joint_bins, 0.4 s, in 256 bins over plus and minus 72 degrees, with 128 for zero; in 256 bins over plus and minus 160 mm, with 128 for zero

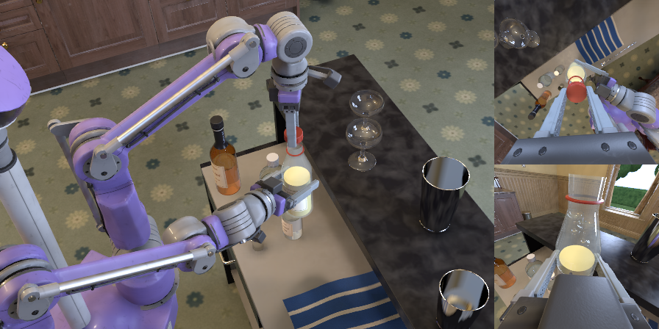R joints -59 12 115 41 25 -51, 262 435 380, 19 92 -34, 98 -20 0, 67. L joints 45 -4 58 5 85 152, 258 423 530, 0 0 -100, 30 -95 0, 37. Torso joints 304. Camera 623 -348 1357, -37 58 -73, 89 44 -10

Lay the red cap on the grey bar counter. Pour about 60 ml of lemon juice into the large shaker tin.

135 137 119 142 139 120 183 134 122 138 129 129 111 0 128
